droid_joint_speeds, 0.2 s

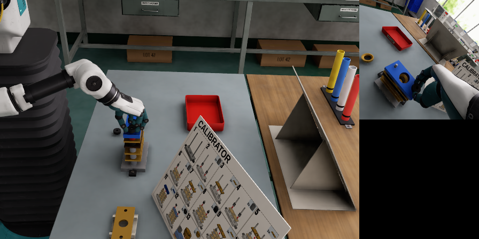R joints -1 56 116 51 -66 11, 446 -393 967, 0 0 -100, 98 21 0, 19, tips 15 29 124, 25 63 126, 7 62 125, -10 43 56, -22 42 51. Torso joints 400. Base. Camera 498 -1347 1683, 8 81 -58, 100 -8 3

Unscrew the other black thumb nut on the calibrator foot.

[0.14, 0.12, -0.20, 0.69, 0.02, -0.87, 0.96, 0.000, 0.000, 0.000, 0.000, 0.000, 0.000, 0.000, 0.000, 0.000, 0.000, 0.000, 0.000, 0.000, 0.000, 0.000, 0.000, 0.000, 0.000, 0.00]
